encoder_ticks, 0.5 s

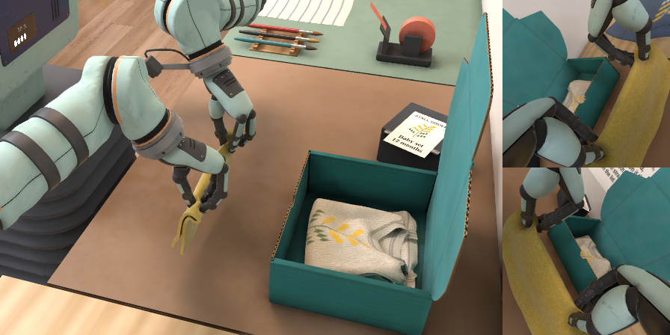R joints 53 67 -44 133 83 -94 81, 432 -176 128, -8 -3 -100, 94 34 -8, 3, tips 14 29 104, 19 45 105, 5 44 106. L joints 71 25 -57 114 81 -120 108, 431 -42 128, -8 3 -100, -94 34 8, 2, tips 14 -28 105, 16 -44 106, 2 -40 105. Torso joints 226. Base. Camera 657 -693 642, -22 74 -63, 96 28 0
2651,2807,1550,3559,2987,980,2971,3,14,29,104,19,45,105,5,44,106,2855,2328,1396,3343,2969,680,3282,2,14,-28,105,16,-44,106,2,-40,105,226,0,0,2048

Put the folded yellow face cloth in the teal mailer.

2746,2772,1562,3443,3052,971,2914,0,15,46,98,17,34,100,4,35,102,2905,2346,1462,3255,2987,723,3166,0,15,-48,98,16,-29,100,4,-34,101,226,0,0,2048
